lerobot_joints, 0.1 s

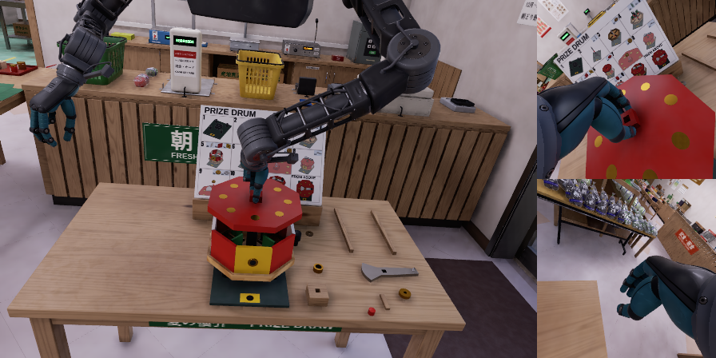R joints -24 50 -8 129 7 -70 62, 386 -342 1142, 0 0 -100, 92 -38 0, 22, tips 15 29 124, 24 66 126, 7 65 125, -10 41 66. L joints 55 36 -102 95 95 -71 -111, 278 126 1032, -2 0 -100, 97 25 -2, 26, tips 14 -26 124, 24 -67 125, 5 -67 125, -11 -43 56. Torso joints 698. Base. Camera 1081 281 1516, -87 -14 -47, -21 97 10
{"right_j1.pos": -24.2, "right_j2.pos": 49.8, "right_j3.pos": -7.8, "right_j4.pos": 129.4, "right_j5.pos": 7.3, "right_j6.pos": -69.6, "right_j7.pos": 62.2, "right_grip.pos": 23, "right_thumb_x.pos": 15.1, "right_thumb_y.pos": 28.6, "right_thumb_z.pos": 124.2, "right_index_x.pos": 23.6, "right_index_y.pos": 65.7, "right_index_z.pos": 125.7, "right_middle_x.pos": 6.7, "right_middle_y.pos": 65.4, "right_middle_z.pos": 125.2, "right_ring_x.pos": -9.9, "right_ring_y.pos": 40.5, "right_ring_z.pos": 65.7, "left_j1.pos": 54.6, "left_j2.pos": 36.3, "left_j3.pos": -102.4, "left_j4.pos": 95.2, "left_j5.pos": 95.0, "left_j6.pos": -71.2, "left_j7.pos": -111.1, "left_grip.pos": 27, "left_thumb_x.pos": 14.1, "left_thumb_y.pos": -26.1, "left_thumb_z.pos": 124.2, "left_index_x.pos": 23.7, "left_index_y.pos": -66.6, "left_index_z.pos": 125.2, "left_middle_x.pos": 5.1, "left_middle_y.pos": -67.0, "left_middle_z.pos": 125.2, "left_ring_x.pos": -10.8, "left_ring_y.pos": -43.2, "left_ring_z.pos": 55.7, "t1.pos": 698.1, "forward.pos": 0.0, "left.pos": 0.0, "turn_left.pos": 0.0}

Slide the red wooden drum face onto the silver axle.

{"right_j1.pos": -24.2, "right_j2.pos": 49.8, "right_j3.pos": -7.7, "right_j4.pos": 129.4, "right_j5.pos": 7.3, "right_j6.pos": -69.6, "right_j7.pos": 62.2, "right_grip.pos": 23, "right_thumb_x.pos": 15.1, "right_thumb_y.pos": 28.7, "right_thumb_z.pos": 124.2, "right_index_x.pos": 23.6, "right_index_y.pos": 65.8, "right_index_z.pos": 125.7, "right_middle_x.pos": 6.7, "right_middle_y.pos": 65.4, "right_middle_z.pos": 125.1, "right_ring_x.pos": -9.9, "right_ring_y.pos": 39.7, "right_ring_z.pos": 65.3, "left_j1.pos": 53.7, "left_j2.pos": 35.5, "left_j3.pos": -102.4, "left_j4.pos": 93.4, "left_j5.pos": 94.6, "left_j6.pos": -70.7, "left_j7.pos": -112.1, "left_grip.pos": 12, "left_thumb_x.pos": 17.8, "left_thumb_y.pos": -61.1, "left_thumb_z.pos": 110.2, "left_index_x.pos": 21.4, "left_index_y.pos": -48.1, "left_index_z.pos": 119.1, "left_middle_x.pos": 4.9, "left_middle_y.pos": -49.3, "left_middle_z.pos": 117.9, "left_ring_x.pos": -10.8, "left_ring_y.pos": -43.3, "left_ring_z.pos": 55.8, "t1.pos": 698.2, "forward.pos": 0.0, "left.pos": 0.0, "turn_left.pos": 0.0}
